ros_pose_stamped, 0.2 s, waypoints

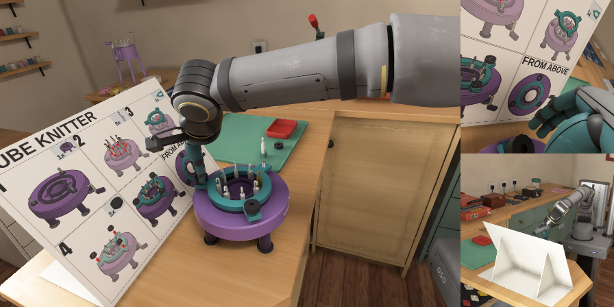R 618 -101 132, 0 2 -100, 47 -88 -2, 36, tips 13 15 105, 17 63 105, 4 63 105. Base. Camera 439 299 425, 23 -82 -52, -97 -20 -11
pose: {position: {x: 0.6175, y: -0.1009, z: 0.1321}, orientation: {x: -0.970, y: -0.243, z: -0.001, w: 0.008}}
gripper: {position: 0.0361}
thumb: {thumb_x: 0.0128, thumb_y: 0.0146, thumb_z: 0.1049}
index: {index_x: 0.0175, index_y: 0.0634, index_z: 0.1054}
middle: {middle_x: 0.0037, middle_y: 0.0633, middle_z: 0.1050}
base: {forward: 0.0000, left: 0.0000, turn_left: 0.000}

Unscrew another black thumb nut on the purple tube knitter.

pose: {position: {x: 0.6181, y: -0.0997, z: 0.1309}, orientation: {x: -0.999, y: -0.033, z: 0.001, w: 0.000}}
thumb: {thumb_x: 0.0126, thumb_y: 0.0147, thumb_z: 0.1050}
index: {index_x: 0.0174, index_y: 0.0636, index_z: 0.1054}
middle: {middle_x: 0.0037, middle_y: 0.0628, middle_z: 0.1050}
